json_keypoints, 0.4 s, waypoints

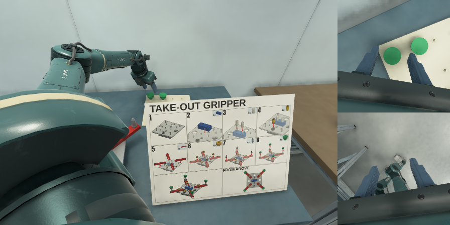R 309 -421 167, 0 0 -100, -68 -73 0, 60. L 483 689 69, 39 12 -91, 30 -95 0, 56. Base. Head 50 40. Camera 84 65 524, 49 59 -64, 76 -64 0
{"right": {"points": [309.1, -420.5, 286.9, 336.7, -391.3, 167.0, 282.2, -450.3, 166.9]}, "left": {"points": [435.9, 674.7, 178.6, 494.7, 652.8, 69.4, 471.8, 725.7, 69.2]}, "base": [0.0, 0.0, 0.000], "head": [0.871, 0.699]}

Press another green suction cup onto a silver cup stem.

{"left": {"points": [434.9, 674.2, 166.8, 493.6, 652.1, 57.6, 471.1, 725.2, 57.6]}, "base": [0.0, 0.1, 0.000]}
